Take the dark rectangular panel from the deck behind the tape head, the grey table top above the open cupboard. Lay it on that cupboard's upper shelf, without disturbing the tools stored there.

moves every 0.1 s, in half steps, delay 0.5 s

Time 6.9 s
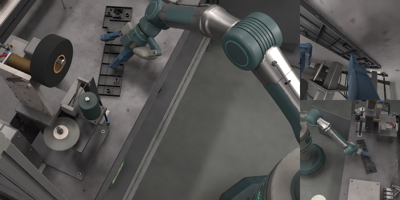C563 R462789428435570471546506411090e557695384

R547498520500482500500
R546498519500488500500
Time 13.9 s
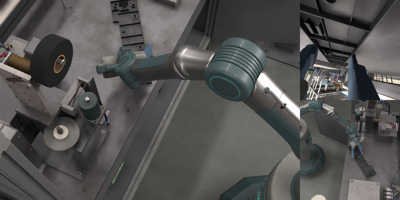C563 R469790442481567572402492482080e542684358

R511470494
R509482495
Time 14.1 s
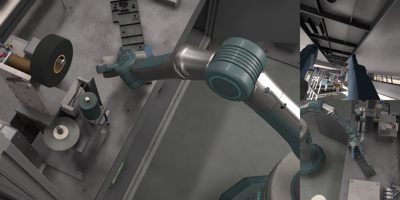C563 R469790442481567572402492482079e543684357

R505490496
hold
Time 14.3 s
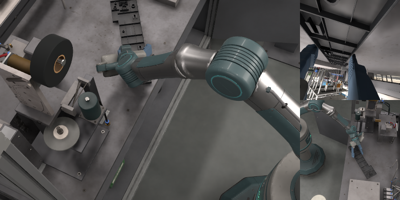C563 R469787442480567571402491482079e544681357

R501496497502500499500
hold
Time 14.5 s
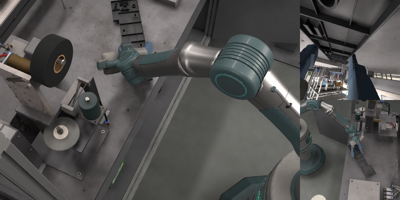C563 R470783441480567571402490482079e546679356

hold
R502512499
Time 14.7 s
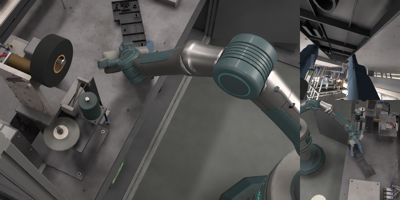C563 R471782441480567571402491482079e546678356

R502528499
R501532497
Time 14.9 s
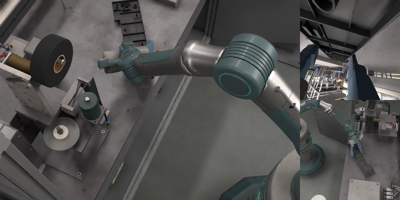C563 R471782441480567572402491482079e546678356

R501526497
R503518497
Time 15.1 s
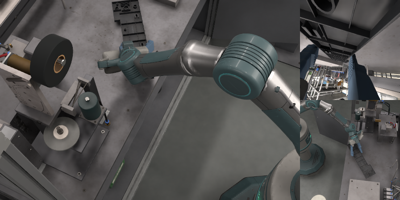C563 R471782441480567572402491482079e546678355

R504510499500500500514
hold
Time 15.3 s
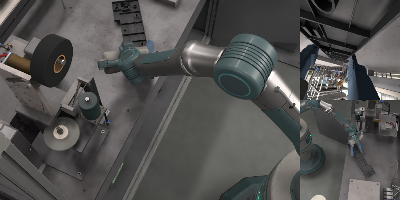C563 R471784441480567572402491482079e545680356

hold
R500498500
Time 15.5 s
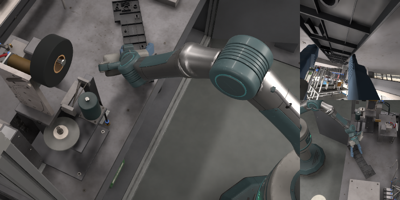C563 R471788441480566572402491482079e544682357

R499498503
R494494515503502501500
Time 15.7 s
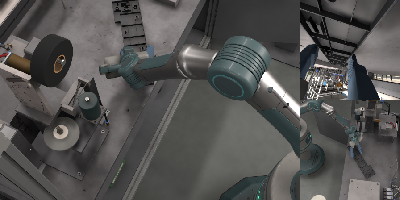C563 R471789441481566572402492482079e543683357

R489490529
R488494535503502501500
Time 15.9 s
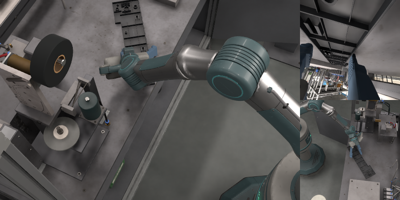C563 R471790441481567572402491482090e543683357

R493498536503502501500
R496504527
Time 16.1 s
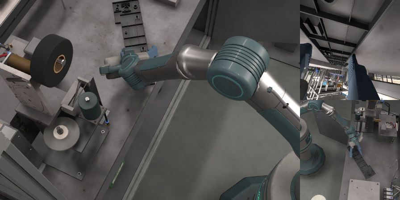C563 R471790441480567572402491482090e543683357

R498502513
R499502504
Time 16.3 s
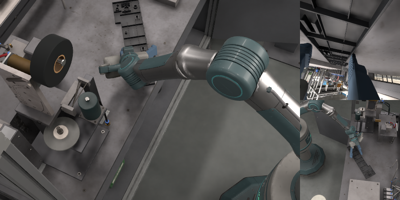C563 R470790443481566573402491482090e543685359

hold
R501502502502500499500
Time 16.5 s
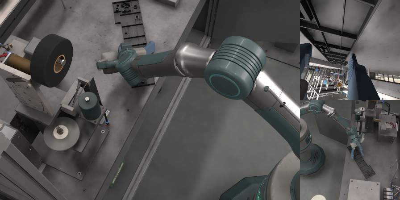C563 R468789447481565573402491483090e542687360

hold
hold
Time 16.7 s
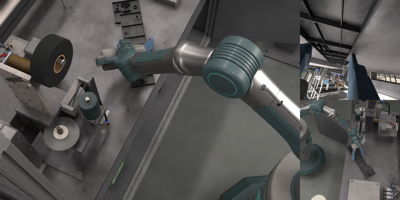C563 R468790450481565574402491483090e542688361

R502502499500500500460
R502502499500500500460
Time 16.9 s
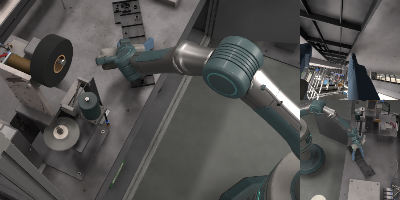C563 R468790450481565574402491483090e542689361

R503502501500500500460
R502502499500500500460
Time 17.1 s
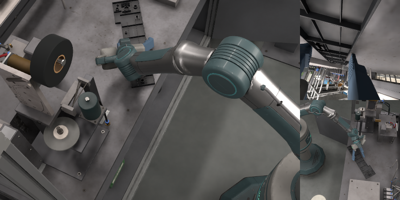C563 R468790450482565574402491483090e542689361

R502502499501500502490
R502502499501500502490
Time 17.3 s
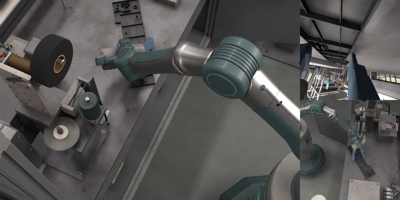C563 R468790450482565574402491483090e542689361

R502500499499500503490
R502488499
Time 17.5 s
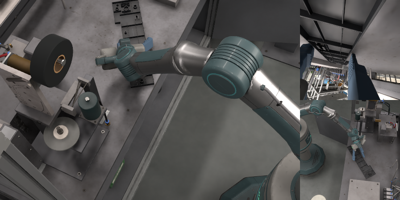C563 R468790450482565574402492483080e542689361

R503474497
R507464496
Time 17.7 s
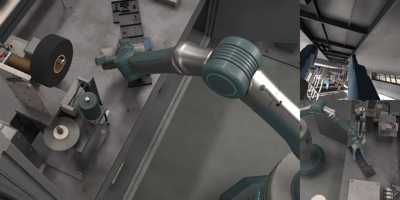C563 R468790450482565574402492483080e542689361

R511460494
R511470494
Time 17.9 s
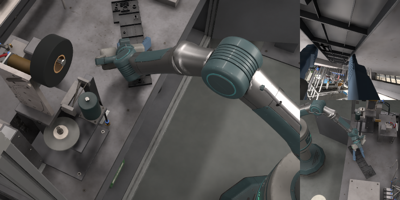C563 R468790450482565574402493483080e542689361

R508482493
R505490496502500499500
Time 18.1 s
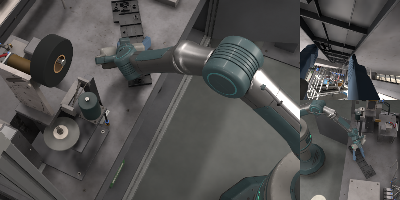C563 R468788450482565574402491483079e543687361

R503494497
hold
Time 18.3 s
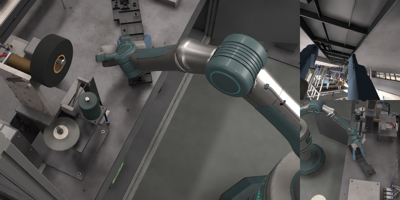C563 R469784450481565574402491483079e544684360

hold
R520492489502500499500
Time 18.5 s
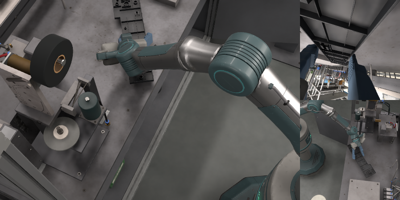C563 R470782449481565574402491483079e545683360

R542486480503498497500
R569480473503496497500
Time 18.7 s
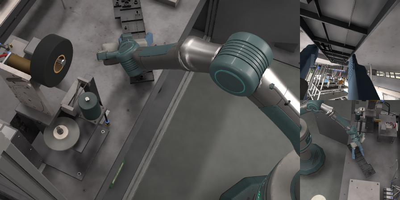C563 R470782449481565574402491483079e545682359

R589482469503496497500
R599484467503498497500
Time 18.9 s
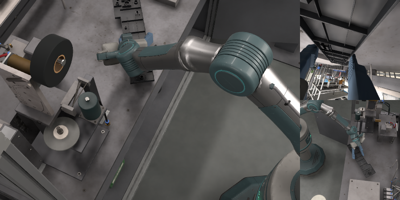C563 R470782449481565574402491483079e545682359

R603488468503498495500
R606492471
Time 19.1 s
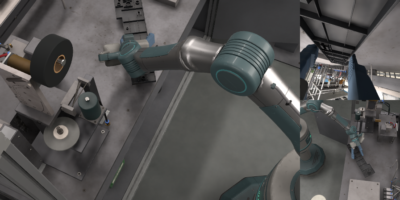C563 R474781447481564575402492482079e547679358

R607494473501500497500
R608498475501500497500
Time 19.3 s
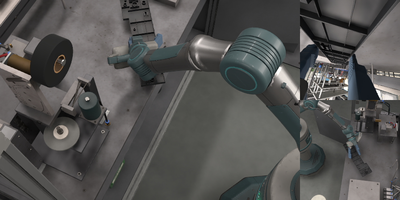C563 R483779444480563575402493480079e553672356

R608500477
R609504479
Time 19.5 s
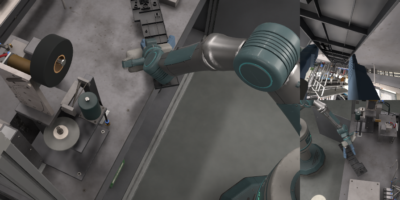C563 R494778441480563575402495479079e558667354

R609506481
R608510481
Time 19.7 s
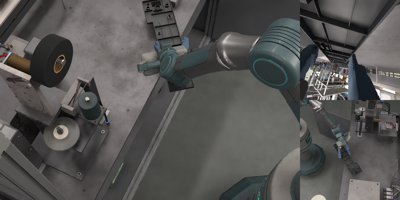C563 R505778438480562576403495478079e564662353

R606516482
R603528481497500499500
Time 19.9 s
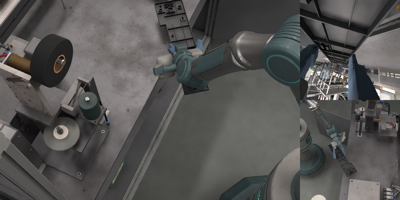C563 R517778435480562576403496478079e570658352

R595542481496498499500
R575562486492492496500
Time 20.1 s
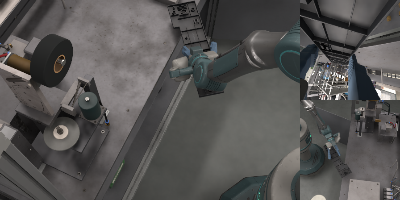C563 R529779433480562576403496478079e575656352

R549582488488486496500
R519596494487480494500
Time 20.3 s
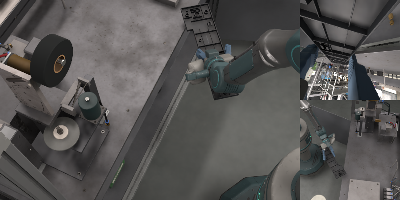C563 R540781431480562576403496478079e579654353

R492600496490476495500
R465596501492472496500
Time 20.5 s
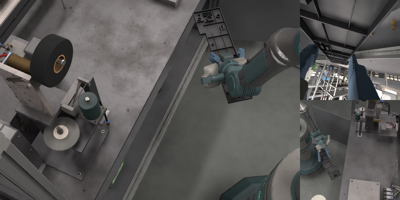C563 R551785430479564574403495476079e583655357

R445586505494470500500
R430576510498470501500
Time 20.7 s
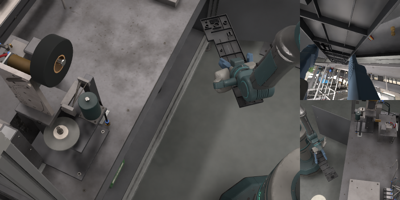C563 R556794429476567570404496471079e583659365

R420568512501470502500
R412562514501472502500
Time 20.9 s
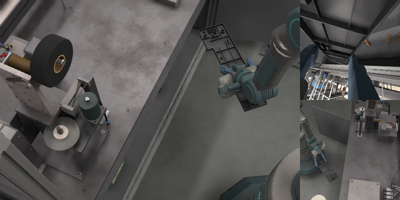C563 R556806429471570565407496463079e581667374

R410556515503474503500
R408550515503474503500
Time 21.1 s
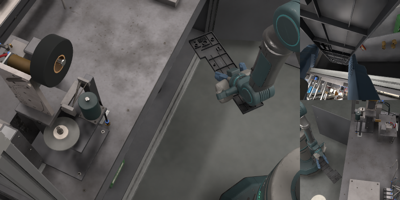C563 R550816429465572560412496453079e577675382

R406548516503476503500
R404546517503478503500
